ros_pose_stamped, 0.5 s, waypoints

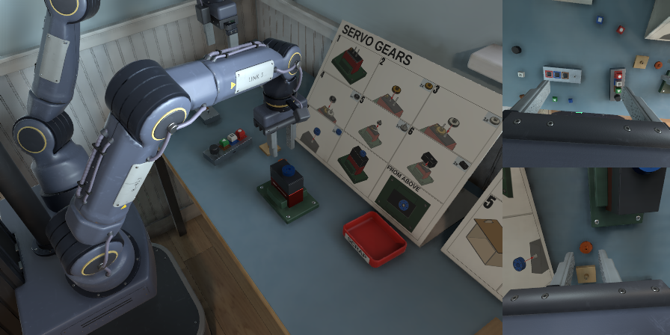R 517 -191 54, 0 -1 -100, -100 1 0, 37. L 512 48 208, 0 0 -100, 0 -100 0, 110. Base. Camera 129 -775 662, 33 64 -69, 85 -53 -8
right_pose: {position: {x: 0.5169, y: -0.1907, z: 0.0545}, orientation: {x: 0.703, y: -0.711, z: 0.002, w: 0.004}}
right_gripper: {position: 0.0368}
left_pose: {position: {x: 0.5119, y: 0.0476, z: 0.2080}, orientation: {x: -1.000, y: 0.000, z: 0.001, w: 0.001}}
left_gripper: {position: 0.1100}
base: {forward: 0.0000, left: 0.0000, turn_left: 0.000}

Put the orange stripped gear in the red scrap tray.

right_pose: {position: {x: 0.5169, y: -0.1907, z: 0.0165}, orientation: {x: 0.703, y: -0.711, z: 0.001, w: 0.001}}
left_pose: {position: {x: 0.5120, y: 0.0477, z: 0.2079}, orientation: {x: -1.000, y: 0.000, z: -0.001, w: 0.001}}
base: {forward: 0.0003, left: -0.0001, turn_left: 0.000}
